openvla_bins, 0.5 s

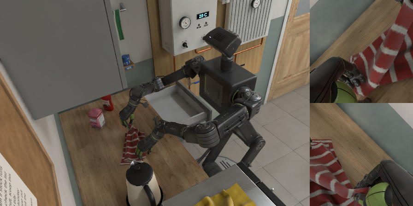R -155 140 1451, 8 79 61, -81 41 -42, 0, tips 15 40 125, 21 53 126, 3 48 126, -13 47 122, -27 49 109. L -59 287 1374, 0 80 60, 97 -15 20, 31, tips 16 -24 124, 21 -70 125, 4 -70 125, -13 -71 122, -28 -73 109. Base. Camera 2002, -9 -78 -62

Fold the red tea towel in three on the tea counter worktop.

128 128 128 128 128 128 0 128 128 128 128 128 128 128 128 128 128 128 128 128 128 128 127 129 129 130 133 120 86 128 128 128 128 128 128 128 128 128 128 128 128 128 128 128 128 128 128
